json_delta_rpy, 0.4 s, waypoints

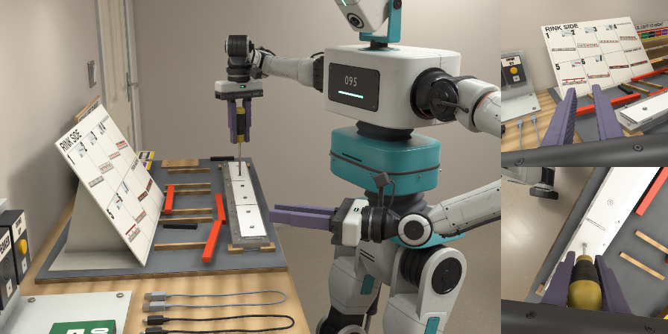R 299 -314 150, 0 0 -100, 100 1 0, 29. L 465 213 130, 69 -72 0, -72 -69 0, 24. Base. Camera 972 1128 531, -42 -86 -28, -90 44 -1

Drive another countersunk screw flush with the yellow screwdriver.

{"right": {"position": {"x": 2.8, "y": -1.8, "z": -2.0}, "rotation": {"roll": 0.1, "pitch": 0.1, "yaw": -49.9}, "grip": 0.15}, "left": {"position": {"x": 0.3, "y": -0.2, "z": -0.1}}, "base": {"forward": 0.0, "left": 0.1, "turn_left": 0.0}}
